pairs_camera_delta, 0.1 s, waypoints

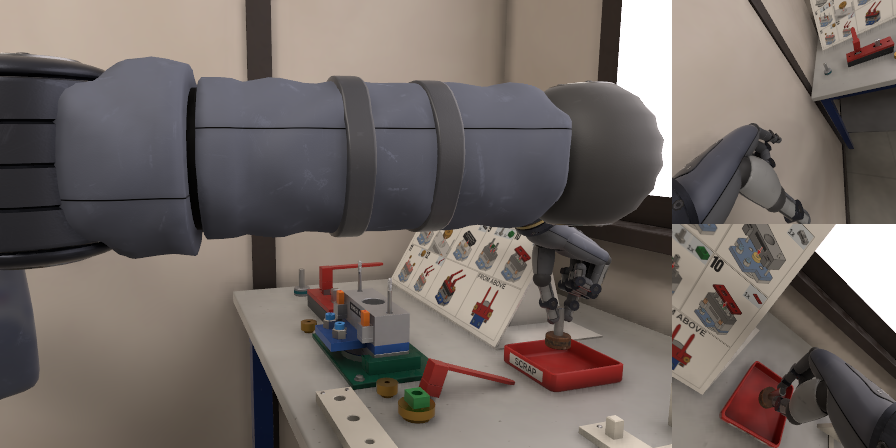R 299 117 747, 0 99 14, 95 -5 30, 1, tips 15 34 124, 16 56 126, 7 45 63, -10 43 56, -22 41 51. L -487 -21 995, 0 99 15, -60 12 -79, 72, tips 15 12 123, 16 -105 124, 6 -44 74, -10 -40 66, -21 -39 60. Base. Camera 308, 0 -99 -15

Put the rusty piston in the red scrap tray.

R: position x=-1 y=+0 z=+0 rotation rx=+0.2 ry=+0.0 rz=+0.2 grip=-1 thumb thumb_x=+1 thumb_y=+8 thumb_z=-2 index index_x=+1 index_y=-9 index_z=-3 middle middle_x=+0 middle_y=+0 middle_z=+0 ring ring_x=+0 ring_y=-1 ring_z=+0 little little_x=+0 little_y=+0 little_z=+1 | L: position x=+0 y=+0 z=+0 grip=-1 thumb thumb_x=+0 thumb_y=+0 thumb_z=+0 index index_x=+0 index_y=+0 index_z=+0 middle middle_x=+0 middle_y=+0 middle_z=+0 ring ring_x=+0 ring_y=+0 ring_z=+0 little little_x=+1 little_y=+0 little_z=+0 | base forward=+0 left=+0 turn_left=+0.0
